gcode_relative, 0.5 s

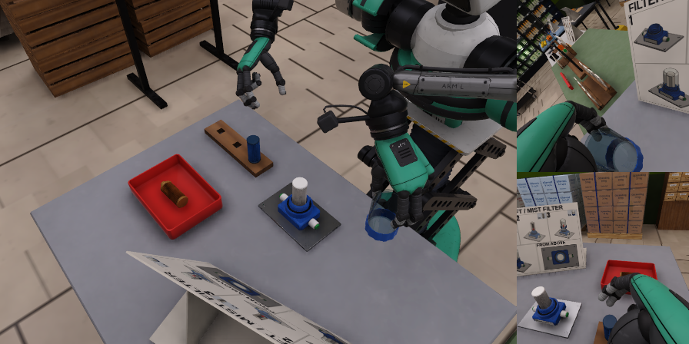R 452 -186 194, 0 64 -77, 100 0 0, 65, tips 15 7 124, 24 86 125, 6 87 125, -9 40 66, -21 39 60. L 485 222 216, -1 1 -100, -17 -99 -1, 47, tips 15 -13 124, 24 -75 125, 7 -74 125, -10 -43 56, -22 -42 50. Base. Camera 904 468 809, -36 -57 -74, -82 57 -5

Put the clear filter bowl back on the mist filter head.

T1 G91 G1 X0.0 Y0.0 Z0.0 A0.0 B0.0 C0.0 S64.9
T2 G91 G1 X17.5 Y-96.0 Z0.1 A-0.2 B-0.4 C0.1 S32.4
